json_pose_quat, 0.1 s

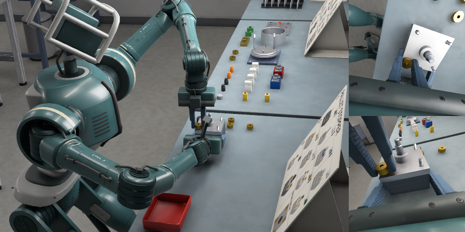R 398 143 26, -4 96 -29, 100 4 0, 84. L 367 141 73, 0 0 -100, 99 12 0, 20. Base. Camera 796 -1417 943, -27 84 -46, 96 27 -7
{"right": {"position": [0.398, 0.143, 0.026], "rotation": [0.430, -0.556, -0.581, -0.411], "gripper": 0.084}, "left": {"position": [0.367, 0.141, 0.073], "rotation": [0.001, -0.662, -0.749, 0.000], "gripper": 0.020}, "base": [0.000, 0.000, 0.000]}

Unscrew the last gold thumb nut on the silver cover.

{"right": {"position": [0.397, 0.143, 0.026], "rotation": [0.430, -0.557, -0.579, -0.413], "gripper": 0.074}, "left": {"position": [0.367, 0.142, 0.073], "rotation": [0.001, -0.458, -0.889, 0.000], "gripper": 0.000}}
